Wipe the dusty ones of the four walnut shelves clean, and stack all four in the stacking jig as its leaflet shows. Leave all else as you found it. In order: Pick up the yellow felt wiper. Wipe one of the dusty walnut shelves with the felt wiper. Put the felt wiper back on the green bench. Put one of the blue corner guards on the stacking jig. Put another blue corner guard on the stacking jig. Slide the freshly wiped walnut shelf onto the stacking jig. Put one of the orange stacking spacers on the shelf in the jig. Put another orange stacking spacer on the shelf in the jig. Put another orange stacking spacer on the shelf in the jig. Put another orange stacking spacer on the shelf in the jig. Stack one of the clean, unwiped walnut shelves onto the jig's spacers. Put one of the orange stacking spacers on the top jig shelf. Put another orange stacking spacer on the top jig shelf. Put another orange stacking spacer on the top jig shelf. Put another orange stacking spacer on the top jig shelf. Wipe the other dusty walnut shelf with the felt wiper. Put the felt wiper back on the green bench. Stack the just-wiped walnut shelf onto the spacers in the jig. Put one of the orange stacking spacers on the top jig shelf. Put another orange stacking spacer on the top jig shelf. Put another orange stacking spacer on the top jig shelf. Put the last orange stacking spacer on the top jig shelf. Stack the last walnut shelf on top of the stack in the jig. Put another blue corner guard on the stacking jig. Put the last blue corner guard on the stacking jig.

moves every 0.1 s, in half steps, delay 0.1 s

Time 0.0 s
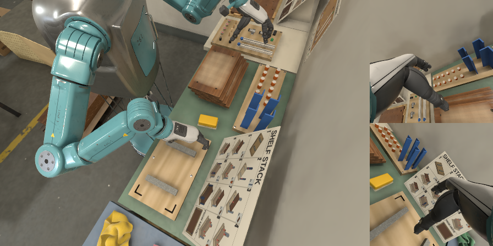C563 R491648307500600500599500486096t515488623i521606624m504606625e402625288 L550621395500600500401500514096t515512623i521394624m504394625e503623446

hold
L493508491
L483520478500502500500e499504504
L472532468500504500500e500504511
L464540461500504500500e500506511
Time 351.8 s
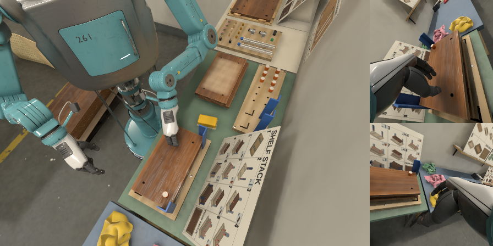C563 R418646293523597511540501408047t516504625i516589625m506544574e338629340 L479665324510599496482506598031t515476625i524431626m506431626e510629413

L555510581506472500500
L562510579506470502500
L565510576506470500500
L566510574506470500500
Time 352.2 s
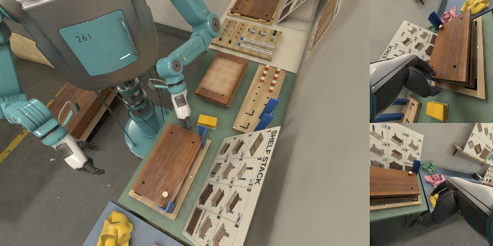C563 R418646293522597511540501408047t516504625i516589625m506544574e338630340 L492667341509600501462502592031t515476625i524431626m506431626e515627428

L569508565504470501500e531470559
L577508557502472501500e534462551
L583506551503474499500
L586506550503476499500
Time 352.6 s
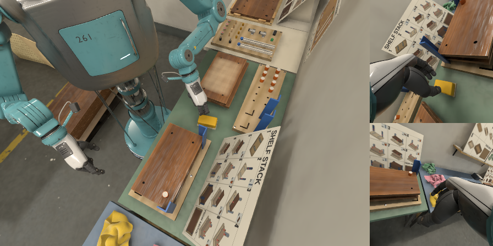C563 R418646293522597511540501408047t516504625i516589625m506544574e338630340 L507668355508600505443500582031t515476625i524431626m506431626e522619441

L588508550500476500500
L589510547500476500500
L589510547501474498500
L587512548501474498500e523448530
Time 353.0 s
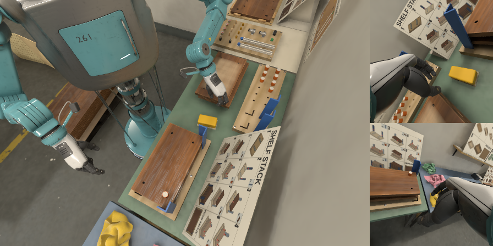C563 R418646293522597511540501408047t516504625i516589625m506544574e338630340 L526670365506600507430499571031t515476625i524431626m506431626e527609450

L586510550500476500500
L590506549500476500500
L590506551500474500500
L583506551501474498500
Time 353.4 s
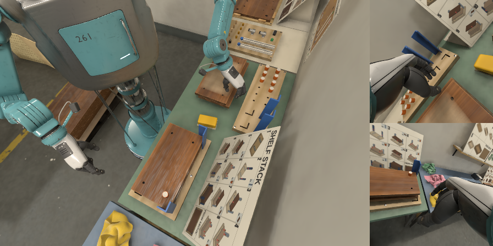C563 R418646293522597511540501408047t516504625i516589625m506544574e338630340 L545672376505600508418499557031t515476625i524431626m506431626e532597455

L583508551501476498500
L588510550500476500500
L589512542500476500500e511476498
L586512526501480498500
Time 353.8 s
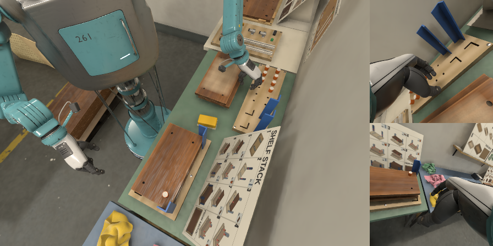C563 R418646293522597511540501408047t516504625i516589625m506544574e338630340 L561674385504600509410499543031t515476625i524431626m506431626e534591457

L567508515501486498500
L532504506
hold
hold
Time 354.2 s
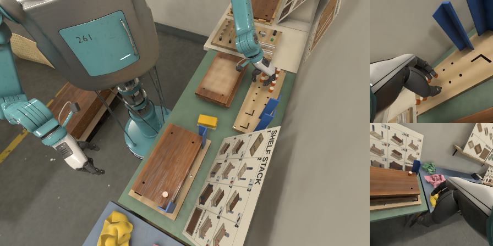C563 R418646293522597511540501408047t516504625i516589625m506544574e338630340 L574676389503600509406500533031t515476625i524431626m506431626e534591455

hold
hold
L530510501500496500500t500501500i500498500m500498500
L559520501500494500500t500503500i500497500m500497500
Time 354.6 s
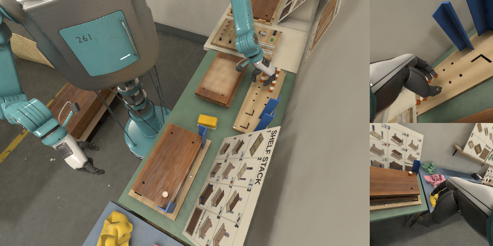C563 R418646293522597511540501408047t516504625i516589625m506544574e338630340 L576676389503599510405500532031t515476625i524430626m506430626e534593455

L572524497500492500500
L566526495500492500500
L553532496500494500500
L537538499500496500500
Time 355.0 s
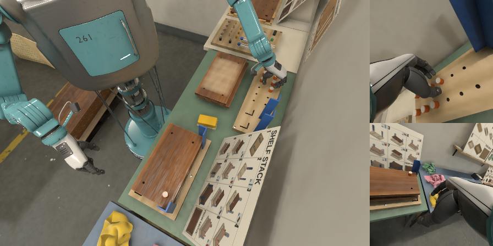C563 R418646293522597511540501408047t516504625i516589625m506544574e338630340 L590682389502599510404499527036t515479625i524428626m506428626e533602448

L519536501
L504528500
L497522501
L497520501
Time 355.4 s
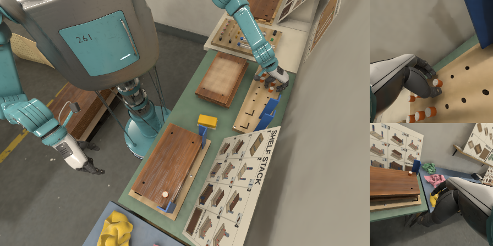C563 R418646293522597511540501408047t516504625i516589625m506544574e338630340 L592689389502599510403499526037t515479625i524428626m506428626e531607444

L497516501
L497512501
hold
hold
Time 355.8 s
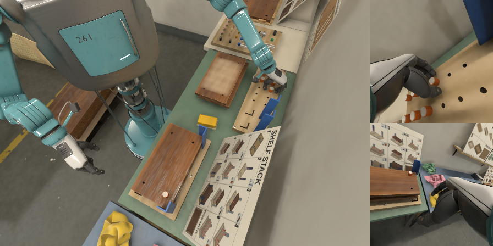C563 R418646293522597511540501408047t516504625i516589625m506544574e338630340 L592691389502599510403499526037t515479625i524428626m506428626e530608444

hold
L502500501t500495500i500504500m500504500
L504498501t500493500i500506500m500506500
Lt500493500i500506500m500506500
Lt500494500i500506500m500506500
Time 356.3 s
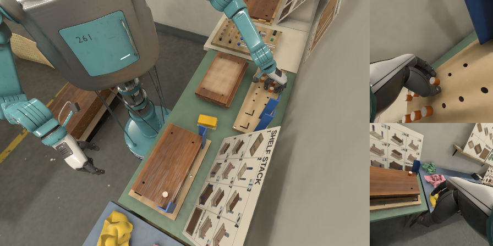C563 R418646293522597511540501408047t516504625i516589625m506544574e338630340 L592691389502599510403499526027t515474625i524432626m506432626e530608444

Lt500495500i500506500m500506500
Lt500495500i500507500m500506500
Lt500494499i500507499m500506499
Lt500499499i500502499m500506499
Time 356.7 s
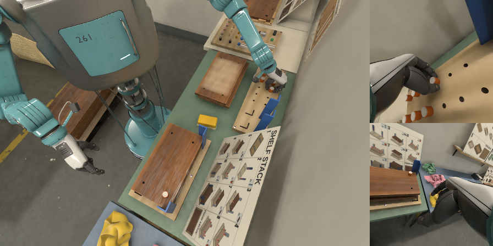C563 R418646293522597511540501408047t516504625i516589625m506544574e338630340 L592691389502599510403499526014t515469625i524439626m506440626e530608444

Lt501497499i500503499m500501499
Lt501492498i499504499m500502499
Lt501488497i499506499m500503499
Lt501488497m500504498
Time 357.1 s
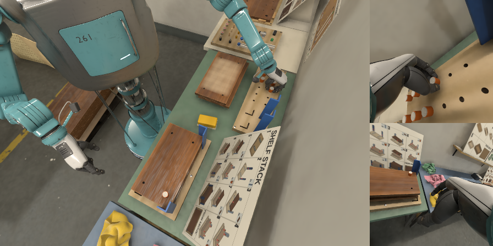C563 R418646293522597511540501408047t516504625i516589625m506544574e338630340 L592691389502599510403499526013t515468625i524440626m507441626e530608444

hold
Li499507498
hold
L500496500
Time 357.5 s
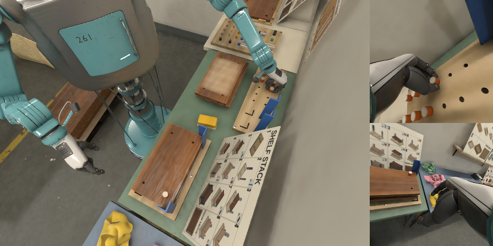C563 R418646293522597511540501408047t516504625i516589625m506544574e338630340 L592691389502599510403499526012t515468625i525440626m507441625e530608444

L500490500
L500484500
L501480498
L499474497
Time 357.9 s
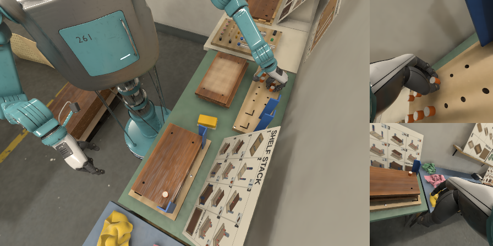C563 R418646293522597511540501408047t516504625i516589625m506544574e338630340 L592688389502599510403499526012t514468625i525441626m507441625e531606445

L496470499
L482468495500502500500
L466468489500506500500
L442468482498510499500
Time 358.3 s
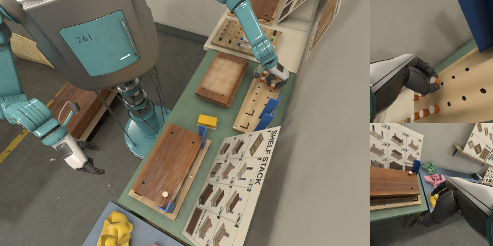C563 R418646293522597511540501408047t516504625i516589625m506544574e338630340 L589681388503599510404500528012t514468625i525441626m507441625e533601449

L426468476500512500500t503488497e507466522
L416472468500512500500i498507497m499505498e506478513
L416478462500514500500e500494504
L417480460500514500500
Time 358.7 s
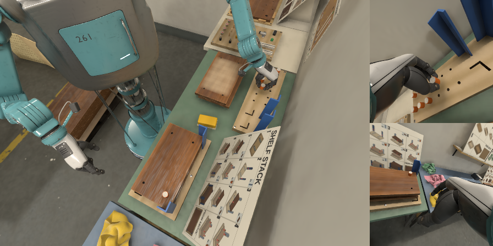C563 R418647293522597511540501408047t516504625i516589625m506544574e338630340 L572675381504599509407501537012t515468625i524440626m506441625e533597452

L417480460502514501500
L415486459501516503500
L416490457499520502500
L415492459500522500500
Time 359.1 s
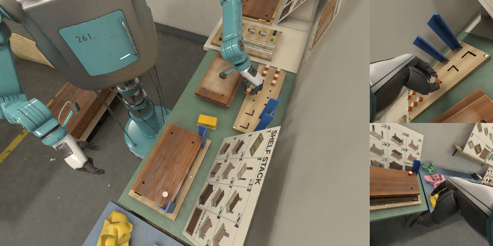C563 R418646293522597511540501408047t516504625i516589625m506544574e338630340 L554672373505599509412500548012t515468625i524440626m506441625e531601451

L413490458500524500500
L411490460499526502500
L409490459499526502500
L409488459500526500500e485536471
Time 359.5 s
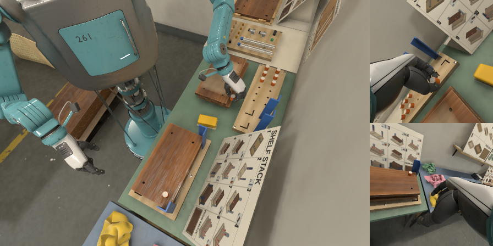C563 R418646293522597511540501408047t516504625i516589625m506544574e338630340 L535670364507600508422500563012t515467625i524440626m506442625e528609447

L411488460500524500500e485536466
L412488462500524500500
L414490463499526502500
L414490461501526503500
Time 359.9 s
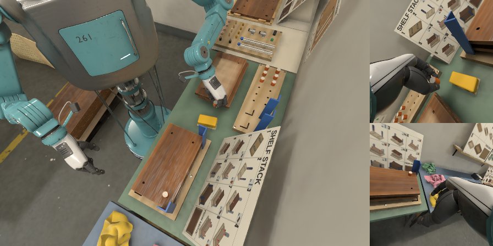C563 R418646293522597511540501408047t516504625i516589625m506544574e338630340 L516667355508599506435501576012t515467625i524440626m506442625e524617440

L416490457502524501500
L416490451500524500500t501488497m500503499
L418492445500524500500
L425494437499520502500e468530428
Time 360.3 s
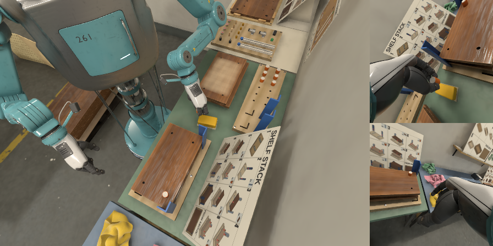C563 R418646293522597511540501408047t516504625i516589625m506544574e338630340 L498665345509599505450500587012t515467625i524440626m506441625e517626428

L433496428499516502500
L442498422500516500500
L453500422500516500500
L478502429499512502500
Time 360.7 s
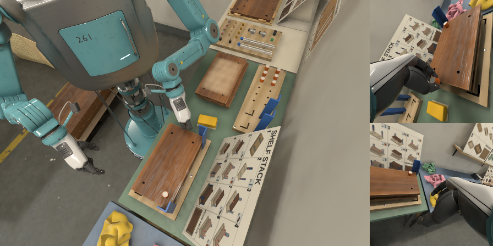C563 R418646293522597511540501408047t516504625i516589625m506544574e338630340 L487665331510599505460500591012t515467625i524440626m506441625e511630415

L506504438497508501500
L536502450
L555502461
L550508476
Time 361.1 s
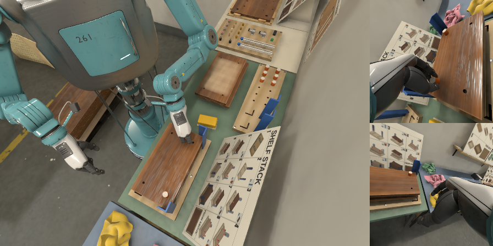C563 R418646293522597511540501408047t516504625i516589625m506544574e338630340 L491665318510599504464500593012t515467625i524440626m506441625e510628405

L533512487
L515508495500500500500
hold
L500500500
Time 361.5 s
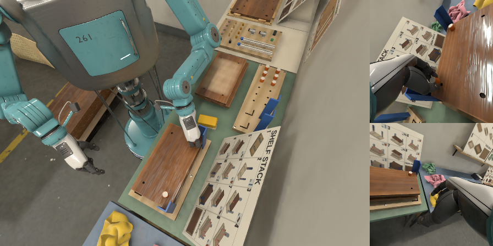C563 R418646293522597511540501408047t516504625i516589625m506544574e338630340 L496667316509599504464500593012t515467625i524440626m506441625e511627405

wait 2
L499504502
L498508506
L498508506
hold
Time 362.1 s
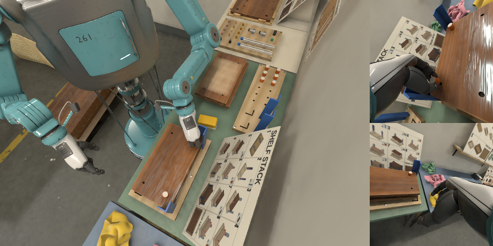C563 R418646293522597511540501408047t516504625i516589625m506544574e338630340 L495668317509599503464500593012t515467625i524440626m506441625e511627405

L500502500
L500502500
hold
hold
hold
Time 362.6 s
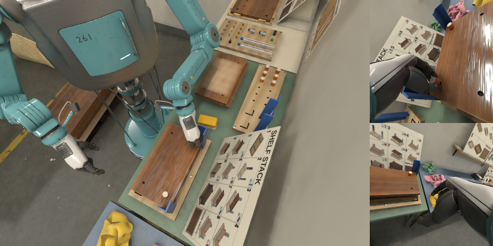C563 R418646293522597511540501408047t516504625i516589625m506544574e338630340 L495668317509599504464500593012t515467625i524440626m506441625e511628406

L500502500
L502504501
L501506503
L501506503
L500506500
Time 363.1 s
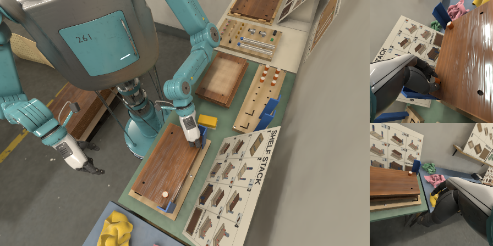C563 R418646293522597511540501408047t516504625i516589625m506544574e338630340 L495670317509599504464500593012t515467625i524440626m506441625e511628406

L500504500
L500506500
L500506500
L500506500
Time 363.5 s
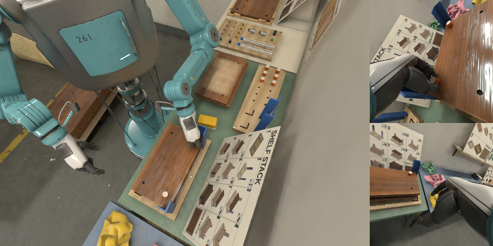C563 R418646293522597511540501408047t516504625i516589625m506544574e338630340 L495671317509599504464500593012t515467625i524440626m506441625e511628406

L500506500
L500506500
L500506500
L501506498
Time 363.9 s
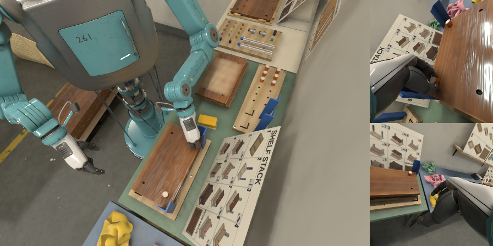C563 R418646293522597511540501408047t516504625i516589625m506544574e338630340 L495672317509599504464500593012t515467625i524440626m506441625e510628406

L500506500
L502506501
L500500500
hold
hold
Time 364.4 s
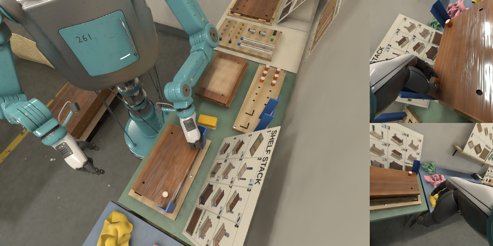C563 R418646293522597511540501408047t516504625i516589625m506544574e338630340 L495672317509599503464500593012t514467625i524440625m506441625e510628406

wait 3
Lt502489497
L501502503t501495498i499503499m500501499
Lt500501500i500499500m500499500
Lt500501500i500499500m500499500
L500500500t500502500i500499500m500498500
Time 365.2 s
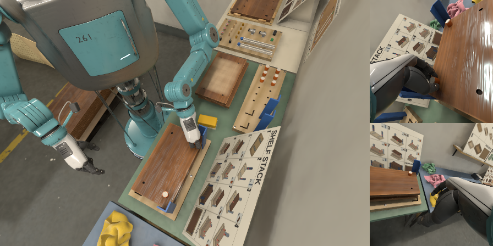C563 R418646293522597511540501408047t516504625i516589625m506544574e338630340 L496672317509600503464500593014t514469625i524439626m506440625e510628407

Lt500502500i500498500m500498500
Lt500504500i500496500m500496500
Lt501508500i500490500m500491500
Lt501509500i499491500m500490500
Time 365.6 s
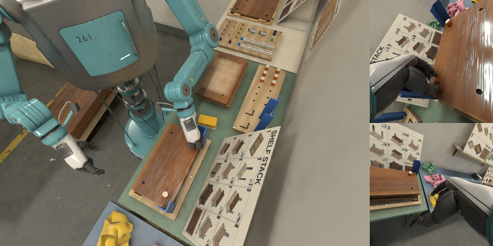C563 R418646293522597511540501408047t516504625i516589625m506544574e338630340 L496672317509599504464500593021t514472625i525435626m506437625e510628407

Lt501506500
hold
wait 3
L500498500
L500494500
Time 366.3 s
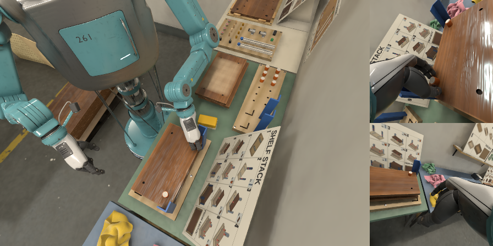C563 R418646293522597511540501408047t516504625i516589625m506544574e338630340 L496672317509599504464500593036t515479625i524427626m506428625e510628407

L503490499
L502486501
L500482500
L500476500
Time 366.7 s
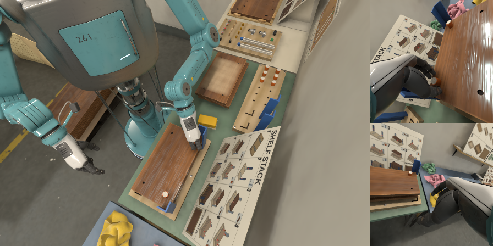C563 R418646293522597511540501408047t516504625i516589625m506544574e338630340 L496670317509600503464500593036t515479625i524427626m506428625e511628406

L498470499
L486478508
L468490518
L449498532
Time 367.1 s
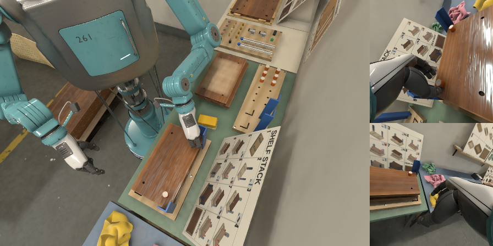C563 R418646293522597511540501408047t516504625i516589625m506544574e338630340 L494665318509600503464500593036t515479625i524427626m506428625e510628406

L438498545500502500500
L458500559500498500500
L498502568499490502500
L531506576499486504500e529492571
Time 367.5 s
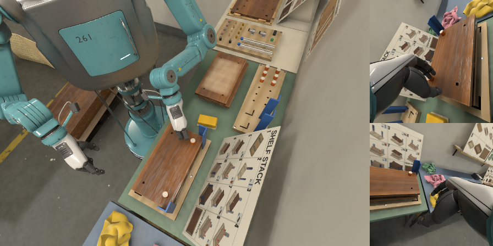C563 R418646293522597511540501408047t516504625i516589625m506544574e338630340 L484664329509600503463501593036t515479625i524427626m506428625e509631414

L547508578498484506500e540480581
L557508580500484506500
L563508577500482504500
L571510572499480502500
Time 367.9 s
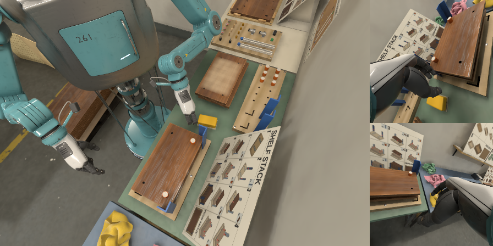C563 R418646293523597511540501408047t516504625i516589625m506544574e338630340 L495666345505600502452500588036t515479625i524427626m506428625e517625432

L579512562499478502500
L581510557499476502500
L580510554498476499500
L578510553498476499500e531440548
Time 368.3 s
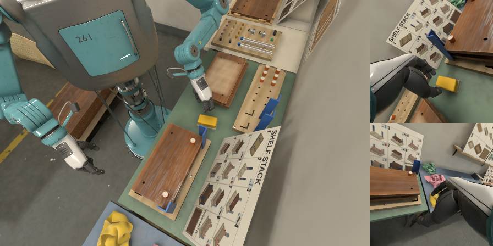C563 R418646293522597511540501408047t516504625i516589625m506544574e338630340 L511668359503600502438500579036t515479625i524427626m506428625e524615447

L580510554500478500500
L582510555500478500500
L582508555499476502500
L579506556499476502500
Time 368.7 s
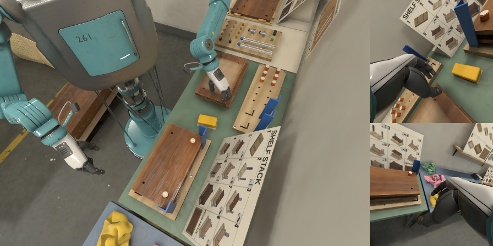C563 R418646293522597511540501408047t516504625i516589625m506544574e338630340 L528670370502600502426500567036t515479625i524427626m506428625e530600455

L576508559500476500500
L577512561498476499500
L581516563498476499500e525424501
L584514562500476500500e528424489
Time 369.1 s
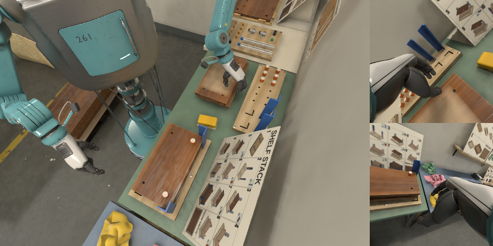C563 R418646293522597511540501408047t516504625i516589625m506544574e338630340 L545672383501600501415501553036t515479625i524427626m506428625e535585458

L584510555499478502500e509456504
L581510552499478502500e482504532
L582512555500478500500e475520538
L584516549501482498500e488512515
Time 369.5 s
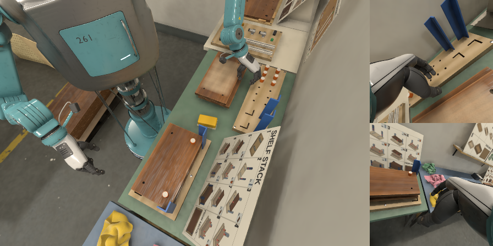C563 R418646292523597511540501408047t516504625i516589625m506544574e338630340 L563675394500600500408500538036t515479625i524427626m506428625e534581462

L584522543501484498500e502504494
L580522532500488500500
L572524530500490500500
L551526517501492498500
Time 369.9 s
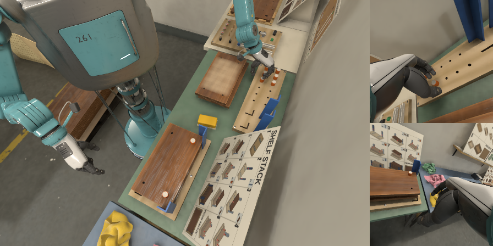C563 R418647292522597511540501408047t516504625i516589625m506544574e338630340 L580679403499600500404499529036t515479625i524427626m506428625e535582459

L521530506
L503530497
L501528498
L503524499
